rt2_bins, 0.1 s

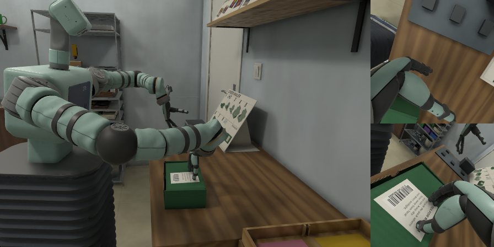R 518 -99 880, -11 0 -99, -18 98 2, 44, tips 13 12 105, 18 68 106, 3 68 105. L 472 243 972, 89 -15 -42, 42 -7 91, 81, tips 13 11 103, 17 -86 105, 4 -90 105. Camera 490 -896 1276, 0 96 -27, 100 1 2

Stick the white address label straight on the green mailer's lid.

0 123 128 130 128 128 128 110 128 128 128 128 128 128 128 128 128 128 128 128 128 128 128 0 128 128 128 128 128 128 128 128 128
